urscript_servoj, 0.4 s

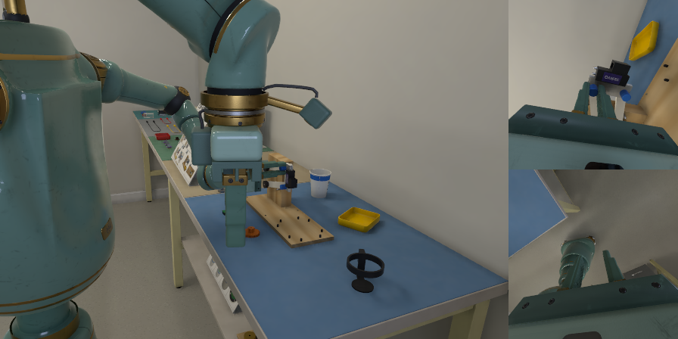R joints -23 137 23 119 143 -73 62, 388 -292 299, 0 0 -100, 0 -100 0, 36. L joints 74 54 -117 107 -1 -101 68, 551 344 168, 96 30 0, 0 0 -100, 15. Torso joints 412. Base. Camera 373 -666 486, 9 95 -30, 100 -9 2
servoj([-0.3991, 2.3832, 0.4069, 2.0803, 2.5006, -1.2765, 1.0813]) # right
rq_move(172) # right
servoj([1.2919, 0.9343, -2.0405, 1.8600, -0.0260, -1.7664, 1.1784]) # left
rq_move(221) # left
set_torso([0.412])
set_base([0.000, 0.000, 0.0000])

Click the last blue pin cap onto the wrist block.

servoj([-0.3999, 2.3831, 0.4070, 2.0793, 2.5008, -1.2767, 1.0806]) # right
servoj([1.2965, 0.9274, -2.0396, 1.8413, -0.0272, -1.7473, 1.1743]) # left
rq_move(237) # left
